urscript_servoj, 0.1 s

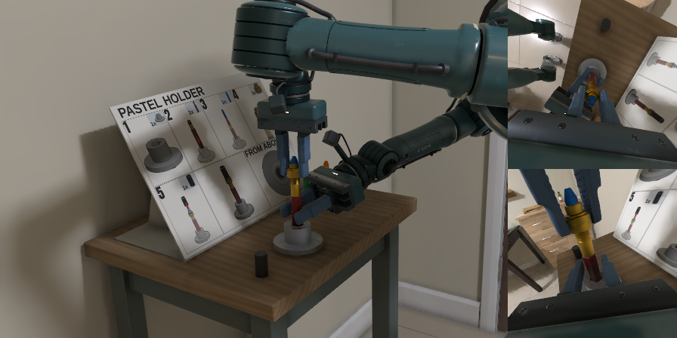R joints 36 39 -71 107 -147 11 14, 454 22 65, 48 84 -26, 87 -50 0, 32. L joints 99 16 -102 91 -81 80 159, 452 16 147, 0 0 -100, 100 -8 0, 25. Torso joints 383. Base. Camera 29 966 484, 44 -84 -31, -89 -45 -6
servoj([0.6328, 0.6841, -1.2312, 1.8740, -2.5642, 0.1865, 0.2512]) # right
rq_move(181) # right
servoj([1.7299, 0.2776, -1.7816, 1.5953, -1.4193, 1.4010, 2.7830]) # left
rq_move(196) # left
set_torso([0.383])
set_base([0.000, 0.000, 0.0000])

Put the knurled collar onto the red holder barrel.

servoj([0.6342, 0.6839, -1.2325, 1.8726, -2.5630, 0.1856, 0.2513]) # right
servoj([1.7231, 0.2755, -1.7861, 1.5924, -1.4246, 1.3961, 2.7825]) # left
rq_move(202) # left
